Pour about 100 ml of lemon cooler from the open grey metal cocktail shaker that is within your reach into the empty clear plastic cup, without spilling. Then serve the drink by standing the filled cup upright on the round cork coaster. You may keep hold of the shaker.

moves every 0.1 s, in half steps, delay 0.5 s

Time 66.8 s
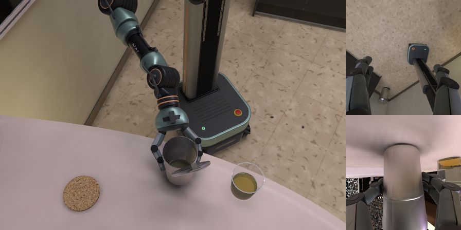C557 R504697333519540410598500520072t500455645i512543647m488544647e455664455 L658640489500600500411500455126t500575645i512426647m488426647e674567566

Rt500517498i500486499m500486499
R500496504t500501500i500500501m500500501
R499496506t500498500i500501500m500501500
Rt500497500i500503500m500503500
R499496506t500497500i500503499m500503499
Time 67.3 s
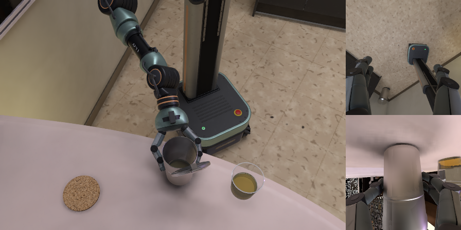C557 R504697333519540410598500520072t500455645i512543647m488544647e455664455 L658640489500600500411500455126t500575645i512426647m488426647e674567566

Rt500493500i500508500m500508500
R497500505t500485500i500515500m500515500
R496500507t500479500i500522500m500518500
R491496516t500484500m500517499
R485492528502500501500
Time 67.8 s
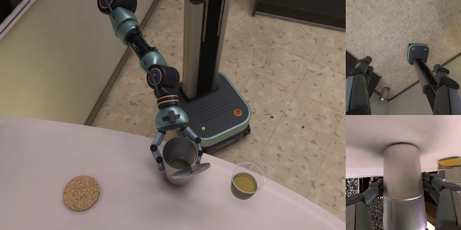C557 R504697333519540410598500520077t500452645i512545647m488546647e455664455 L658639489500600500411500455126t500575645i512426647m488426647e674567566

R477486549502502501500t500497500
R479482566502502501500m500502500
R509480571506508497500
R546478562512516491500
R580480546521520491500
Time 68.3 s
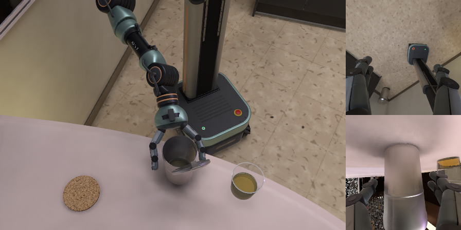C557 R503697335519540410598500520117t500432645i512566647m488564647e453662456 L658640489500600500411500455126t500575645i512426647m488426647e674567566

R604482527527516492500
R618480506531510497500
R613478482530504503500
R603480454531494510500
R590482431530482512500
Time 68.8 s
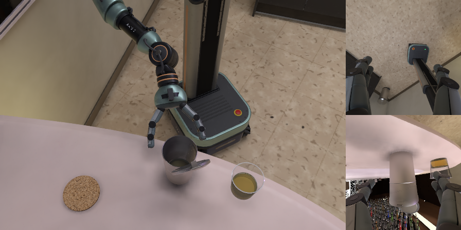C557 R504693350514544411599496514124t500429645i512569647m488570646e444654460 L658639489500600500411500455126t500575645i512426647m488426647e674567566

R568482423525474512500
R548482426520474509500
R527482442513480505500
R512486466505488503500
R502490485502492501500
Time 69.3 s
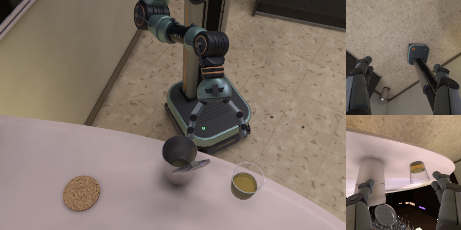C557 R531689348508566425600494505124t500429645i512570647m488570647e485679454 L659640489500600500411500455126t500575645i512426647m488426647e674567566

R499496497
R497498501500500500500
hold
Rt500504500i500497500m500496500
R500506496t500506500i500495500m500495500
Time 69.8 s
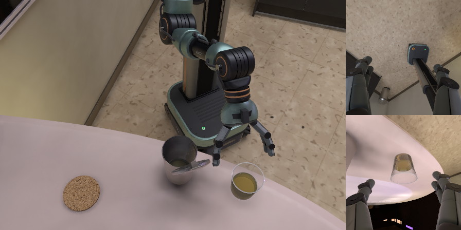C557 R544685332515578439597500523124t500429645i512570647m488570647e502671433 L658640489500600500411500455126t500575645i512426647m488426647e674567566

R501516489m500495500
R504530480t500504500i500496500m500495500
R507540470i500496500m500495500
R507540470t500502500i500496500m500495500
R507534474t500502500i500496500m500495500
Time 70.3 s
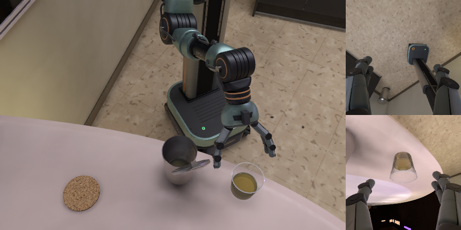C557 R544685331516578439597500525123t500429645i512569647m488569647e502671432 L658640489500600500411500455126t500575645i512426647m488426647e674567566

R503524481t500503500i500496500m500495500
R501516489t500503500i500496500m500495500
R500508496t500504500i500496500m500495500
R498502499i500496500m500495500
Rt500503500i500496500m500495500
